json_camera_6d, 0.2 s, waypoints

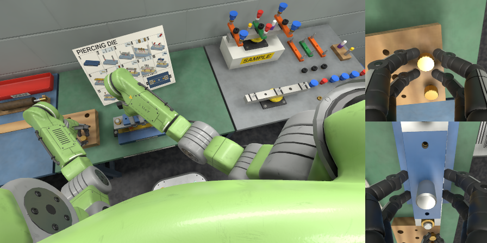R -198 -24 773, -1 38 92, 23 90 -37, 49, tips 18 -32 146, 18 33 147, -18 33 147, -18 -32 147. L -470 79 807, 0 39 92, 6 92 -39, 18, tips 18 17 146, 18 -17 147, -18 -17 146, -18 17 146. Base. Head -13 67. Camera 839, 0 -39 -92
{"right": {"position": [-0.198, -0.024, 0.773], "rotation": [0.974, -0.206, 0.095, 0.227, 0.900, -0.371], "gripper": 0.049, "thumb": [0.018, -0.032, 0.146], "index": [0.018, 0.033, 0.147], "middle": [-0.018, 0.033, 0.147], "ring": [-0.018, -0.032, 0.147]}, "left": {"position": [-0.470, 0.079, 0.807], "rotation": [0.998, -0.058, 0.021, 0.061, 0.919, -0.390], "gripper": 0.018, "thumb": [0.018, 0.017, 0.146], "index": [0.018, -0.017, 0.147], "middle": [-0.018, -0.017, 0.146], "ring": [-0.018, 0.017, 0.146]}, "base": [0.000, 0.000, 0.000], "head": [-0.234, 1.171]}

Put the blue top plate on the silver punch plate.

{"right": {"position": [-0.197, -0.024, 0.773], "rotation": [0.973, -0.210, 0.094, 0.230, 0.897, -0.376], "gripper": 0.054, "thumb": [0.018, -0.036, 0.146], "index": [0.018, 0.037, 0.147], "middle": [-0.018, 0.037, 0.147], "ring": [-0.018, -0.036, 0.147]}, "left": {"position": [-0.471, 0.080, 0.810], "rotation": [0.998, -0.056, 0.023, 0.061, 0.921, -0.386], "gripper": 0.010, "thumb": [0.018, 0.013, 0.146], "index": [0.018, -0.012, 0.147], "middle": [-0.018, -0.014, 0.146], "ring": [-0.018, 0.013, 0.146]}, "base": [0.000, 0.000, 0.000], "head": [-0.234, 1.170]}
